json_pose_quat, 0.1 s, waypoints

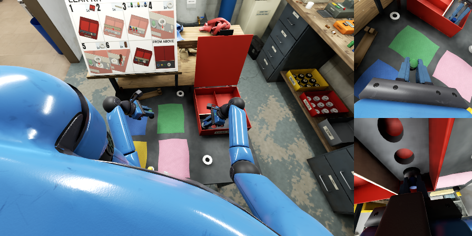R 526 50 60, -21 45 -87, -91 -42 0, 21. L 409 350 145, 53 -37 -77, -57 -82 0, 20. Base. Head 26 60. Camera 90 29 825, 45 22 -87, 44 -90 0
{"right": {"position": [0.526, 0.050, 0.060], "rotation": [0.138, -0.815, 0.519, 0.218], "gripper": 0.021}, "left": {"position": [0.409, 0.350, 0.145], "rotation": [0.102, 0.897, -0.281, 0.326], "gripper": 0.020}, "base": [0.000, 0.000, 0.000], "head": [0.451, 1.049]}

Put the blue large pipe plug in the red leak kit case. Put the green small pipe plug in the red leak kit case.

{"right": {"position": [0.526, 0.050, 0.059], "rotation": [0.139, -0.818, 0.516, 0.212], "gripper": 0.000}, "left": {"rotation": [0.101, 0.897, -0.278, 0.327], "gripper": 0.000}, "base": [0.001, 0.000, -0.001], "head": [0.449, 1.050]}
